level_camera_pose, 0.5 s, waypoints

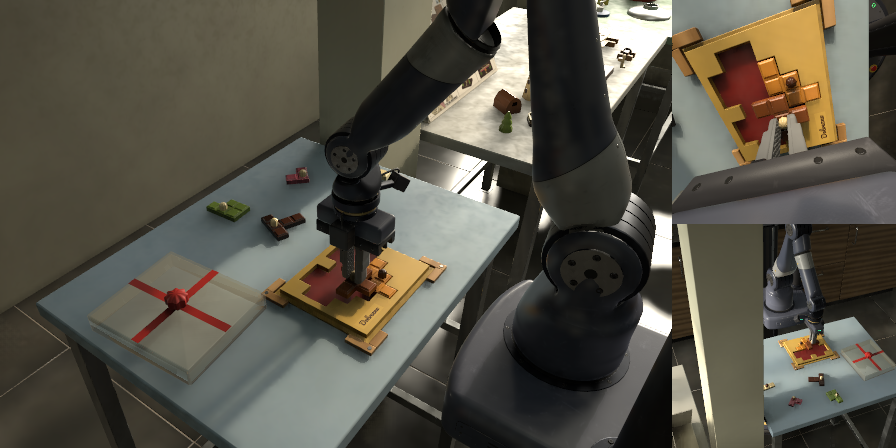R 28 613 689, 0 100 0, 81 0 -58, 13. Base. Camera 660, 0 60 80, 100 0 0
R507653422500600500581500442013 B500500500

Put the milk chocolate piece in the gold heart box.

R507656422500600500581500441010
